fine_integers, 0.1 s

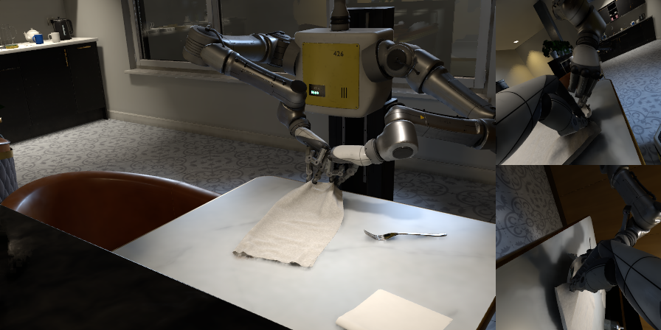R 471 146 60, 60 14 -79, -18 98 3, 0, tips 17 41 137, 18 57 136, 7 49 68, -11 47 60. L 463 210 66, -7 -43 -90, -31 87 -40, 0, tips 17 -39 135, 18 -54 135, 7 -48 68, -11 -46 60. Camera 1631 878 588, -72 -61 -33, -62 78 -6
47131,14647,5991,-2123,24720,1154,0,1680,4143,13665,1791,5691,13598,712,4919,6760,-1068,4681,6005,46251,21011,6599,4319,-29022,6483,0,1663,-3921,13466,1841,-5357,13512,670,-4848,6810,-1079,-4625,6028

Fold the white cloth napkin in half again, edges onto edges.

48075,14817,8626,-2118,24723,1148,0,1980,6442,12865,2138,3809,12824,713,4927,6760,-1067,4687,6002,47102,21216,9213,4310,-29029,6492,0,2060,-7205,11972,2448,-2266,11816,669,-4850,6801,-1077,-4628,6020
